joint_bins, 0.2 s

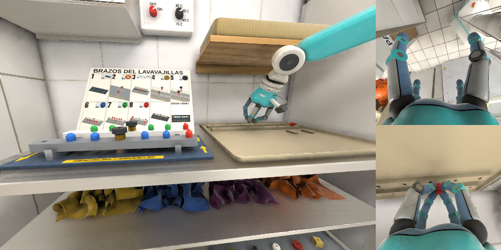R joints 43 116 -51 121 81 -49 18, 417 -534 60, 49 -17 -86, 85 32 42, 11, tips 0 -12 123, 12 0 123, 0 12 123, -12 0 122. L joints 82 101 -56 136 -64 92 -33, 295 341 126, 0 0 -100, 0 -100 0, 126, tips 0 73 123, 73 0 123, 0 -73 123, -73 0 123. Torso joints 370. Base. Head -34 12. Camera 154 -52 135, 81 -55 -20, -56 -83 0

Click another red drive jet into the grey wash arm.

139 103 145 140 116 88 156 0 128 128 128 127 129 127 128 128 128 128 128 128 128 128 128 128 128 128 128 255 128 128 128 128 128 128 128 128 128 128 128 128 128 128 128 128 128 128
